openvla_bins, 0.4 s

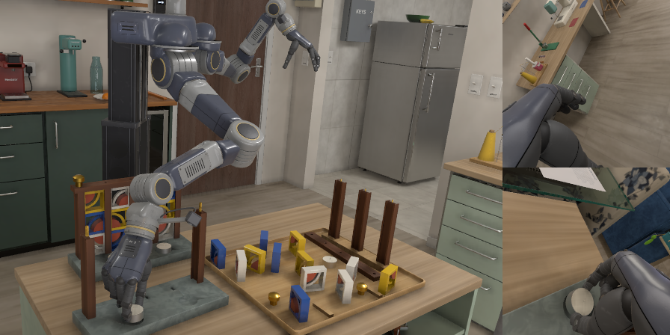R -229 274 970, -7 96 28, -22 26 -94, 20, tips 15 23 124, 15 71 125, 6 45 63, -10 41 57, -21 39 53. L 188 -383 1903, -8 96 28, -99 -10 6, 96, tips 15 12 123, 21 -106 124, 4 -106 125, -13 -107 122, -28 -104 102. Base. Camera 604, 7 -96 -28

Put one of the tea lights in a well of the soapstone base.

127 135 131 128 128 128 12 128 128 128 128 128 128 128 128 128 128 128 128 128 128 128 128 128 128 128 128 128 255 128 128 128 128 128 128 128 128 128 128 128 128 128 128 128 128 128 128
